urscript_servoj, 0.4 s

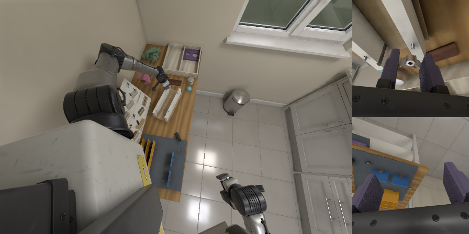R joints 49 39 -77 125 57 -96 81, 357 -130 1190, 0 0 -100, 0 -100 0, 94. L joints -7 70 -36 74 75 -33 12, 303 638 990, 19 4 -98, -26 97 -1, 33. Torso joints 765. Base. Head 70 69. Camera 179 52 1808, 12 34 -93, 94 -34 0
servoj([0.8542, 0.6825, -1.3377, 2.1896, 0.9865, -1.6805, 1.4078]) # right
rq_move(0) # right
servoj([-0.1150, 1.2203, -0.6292, 1.2946, 1.3016, -0.5826, 0.2138]) # left
rq_move(164) # left
set_torso([0.765])
set_base([0.000, 0.000, 0.0000])
set_head([1.2230, 1.2013])

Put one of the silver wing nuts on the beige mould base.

servoj([-0.0905, 1.1742, -0.6324, 1.2321, 1.2996, -0.5804, 0.1590]) # left
rq_move(252) # left
set_base([0.000, 0.000, 0.0001])
